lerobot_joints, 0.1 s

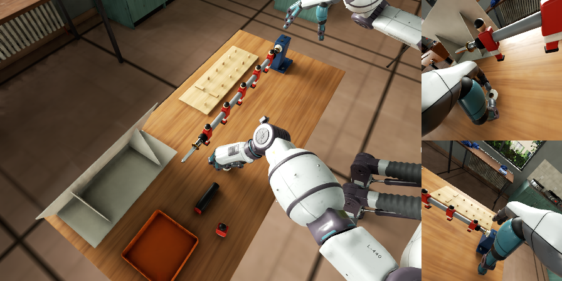R joints 113 33 -48 120 56 -115 63, 689 -75 1064, 0 0 -100, 100 0 0, 119, tips 21 -14 152, 30 130 154, 6 130 155. L joints -25 100 50 120 51 -71 84, 671 489 817, 0 0 -100, -81 -58 0, 14, tips 24 -34 133, 26 -81 135, 9 -55 82. Torso joints 287. Camera 502 851 1619, 30 -45 -84, -82 -57 1
{"right_j1.pos": 112.7, "right_j2.pos": 32.6, "right_j3.pos": -47.6, "right_j4.pos": 119.6, "right_j5.pos": 56.4, "right_j6.pos": -115.4, "right_j7.pos": 63.3, "right_grip.pos": 100, "right_thumb_x.pos": 21.3, "right_thumb_y.pos": -13.5, "right_thumb_z.pos": 151.9, "right_index_x.pos": 30.0, "right_index_y.pos": 129.6, "right_index_z.pos": 153.6, "right_middle_x.pos": 5.7, "right_middle_y.pos": 130.2, "right_middle_z.pos": 154.5, "left_j1.pos": -24.5, "left_j2.pos": 99.7, "left_j3.pos": 50.3, "left_j4.pos": 120.0, "left_j5.pos": 51.5, "left_j6.pos": -71.0, "left_j7.pos": 83.7, "left_grip.pos": 12, "left_thumb_x.pos": 24.4, "left_thumb_y.pos": -33.7, "left_thumb_z.pos": 133.4, "left_index_x.pos": 25.8, "left_index_y.pos": -80.8, "left_index_z.pos": 135.3, "left_middle_x.pos": 8.5, "left_middle_y.pos": -54.9, "left_middle_z.pos": 81.8, "t1.pos": 287.0}

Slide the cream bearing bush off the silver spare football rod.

{"right_j1.pos": 112.7, "right_j2.pos": 32.6, "right_j3.pos": -47.6, "right_j4.pos": 119.5, "right_j5.pos": 56.4, "right_j6.pos": -115.4, "right_j7.pos": 63.3, "right_grip.pos": 100, "right_thumb_x.pos": 21.2, "right_thumb_y.pos": -13.5, "right_thumb_z.pos": 151.9, "right_index_x.pos": 30.0, "right_index_y.pos": 129.5, "right_index_z.pos": 153.6, "right_middle_x.pos": 5.7, "right_middle_y.pos": 130.2, "right_middle_z.pos": 154.5, "left_j1.pos": -24.7, "left_j2.pos": 99.8, "left_j3.pos": 50.1, "left_j4.pos": 119.9, "left_j5.pos": 51.4, "left_j6.pos": -70.9, "left_j7.pos": 83.9, "left_grip.pos": 12, "left_thumb_x.pos": 24.4, "left_thumb_y.pos": -32.7, "left_thumb_z.pos": 133.4, "left_index_x.pos": 25.8, "left_index_y.pos": -81.8, "left_index_z.pos": 135.3, "left_middle_x.pos": 8.6, "left_middle_y.pos": -54.9, "left_middle_z.pos": 82.0, "t1.pos": 287.0}
